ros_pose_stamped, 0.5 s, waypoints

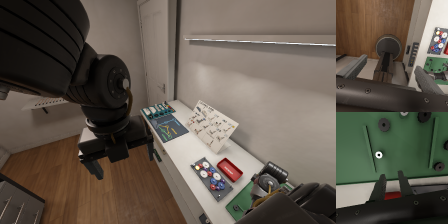R 192 -595 64, 1 0 -100, -27 96 0, 28. L 316 -1 537, 0 0 -100, 0 -100 0, 110. Base. Head -23 34. Camera 131 -35 800, 76 -32 -57, -39 -92 0
right_pose: {position: {x: 0.1921, y: -0.5946, z: 0.0641}, orientation: {x: -0.134, y: 0.991, z: 0.002, w: 0.005}}
right_gripper: {position: 0.0277}
left_pose: {position: {x: 0.3163, y: -0.0014, z: 0.5367}, orientation: {x: 1.000, y: 0.001, z: 0.000, w: 0.000}}
left_gripper: {position: 0.1100}
base: {forward: 0.0000, left: 0.0000, turn_left: 0.000}
head: {pan: -0.399, tilt: 0.601}

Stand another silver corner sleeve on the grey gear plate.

right_pose: {position: {x: 0.1510, y: -0.6262, z: 0.0485}, orientation: {x: -0.130, y: 0.992, z: -0.001, w: -0.001}}
left_pose: {position: {x: 0.3167, y: -0.0022, z: 0.5366}, orientation: {x: 1.000, y: 0.001, z: 0.000, w: 0.000}}
base: {forward: 0.0004, left: 0.0000, turn_left: -0.001}
